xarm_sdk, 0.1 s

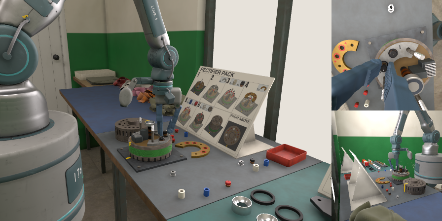R 408 204 87, 0 0 -100, -100 10 0, 13. Camera 328 -632 399, 10 96 -27, 99 -11 0
arm.set_servo_cartesian([408.2, 204.0, 87.2, -180.0, -0.2, -95.6])
arm.set_gripper_position(121)

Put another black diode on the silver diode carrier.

arm.set_servo_cartesian([408.0, 204.1, 84.8, -180.0, -0.2, -95.6])
arm.set_gripper_position(83)
